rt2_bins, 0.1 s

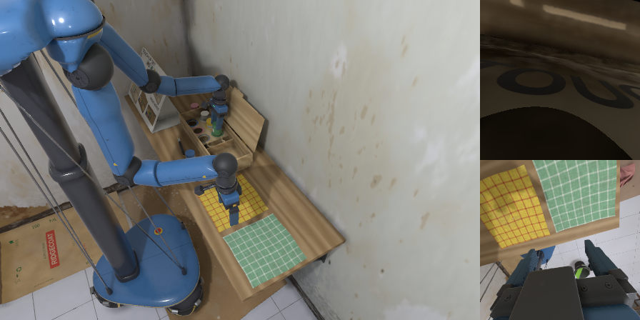R 336 -374 985, 0 0 -100, 0 -100 0, 94. L 498 200 889, -19 -2 -98, 12 -99 0, 43. Base. Camera 117 -1011 1900, 27 65 -71, 92 -39 -1

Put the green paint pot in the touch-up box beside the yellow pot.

0 128 128 128 128 128 128 0 128 128 123 128 128 128 164 128 128 128
